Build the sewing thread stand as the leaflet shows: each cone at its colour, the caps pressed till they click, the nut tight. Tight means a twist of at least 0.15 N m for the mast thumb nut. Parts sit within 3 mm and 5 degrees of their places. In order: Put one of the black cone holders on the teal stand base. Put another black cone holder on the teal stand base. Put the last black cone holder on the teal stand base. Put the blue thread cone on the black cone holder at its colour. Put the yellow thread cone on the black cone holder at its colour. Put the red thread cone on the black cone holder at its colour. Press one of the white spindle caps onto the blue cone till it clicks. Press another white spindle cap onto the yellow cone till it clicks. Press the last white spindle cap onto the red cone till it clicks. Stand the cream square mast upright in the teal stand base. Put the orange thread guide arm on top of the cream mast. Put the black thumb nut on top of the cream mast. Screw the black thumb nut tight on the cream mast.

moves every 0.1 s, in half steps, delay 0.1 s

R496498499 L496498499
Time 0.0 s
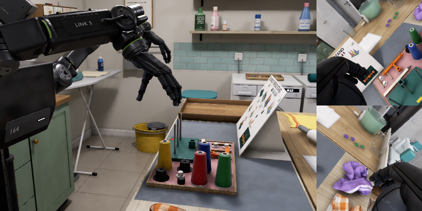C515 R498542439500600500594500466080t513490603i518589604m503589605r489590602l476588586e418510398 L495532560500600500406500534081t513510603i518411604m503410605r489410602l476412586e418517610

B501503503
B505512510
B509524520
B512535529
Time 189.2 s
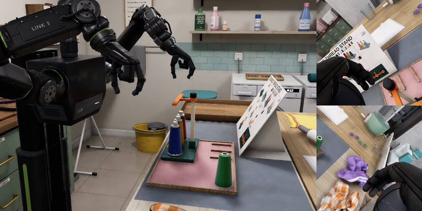C515 R479537439498600493597500475034t513516604i520563606m505563605r492534555l482533550e390520426 L521545547501600500400501503040t512487605i520435605m505434606r492467555l482467550e483491622

hold
hold
hold
hold
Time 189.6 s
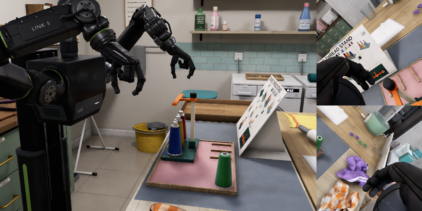C515 R479537439498600493597500475034t513516604i520563606m505563605r492534555l482533550e390520426 L521545547501600500400501503040t512487605i520435605m505434606r492467555l482467550e483491622

done
